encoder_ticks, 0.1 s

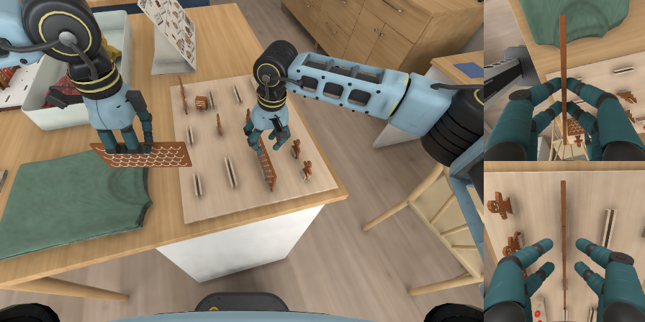R joints 85 23 -89 85 -95 88 138, 504 -62 122, 0 0 -100, -24 97 0, 28, tips 19 -22 132, 19 22 131, -19 22 131, -19 -22 131. L joints 127 56 -115 120 -70 86 59, 399 201 241, 0 0 -100, 100 0 0, 0, tips 19 7 130, 19 -8 131, -19 -7 130, -19 8 130. Torso joints 731. Base. Head 0 55. Camera 126 1 580, 57 0 -82, 0 -100 0
3012,2309,1032,3012,966,3051,3616,28,19,-22,132,19,22,131,-19,22,131,-19,-22,131,3491,2683,742,3417,1254,3024,2721,0,19,7,130,19,-8,131,-19,-7,130,-19,8,130,731,0,0,2048,2048,2675

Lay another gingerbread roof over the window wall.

3002,2313,1026,3017,958,3040,3618,21,19,-16,132,19,16,131,-19,16,131,-19,-16,131,3492,2683,742,3417,1255,3024,2721,0,19,-12,120,19,23,110,-19,20,112,-19,-19,113,731,0,0,2048,2046,2674
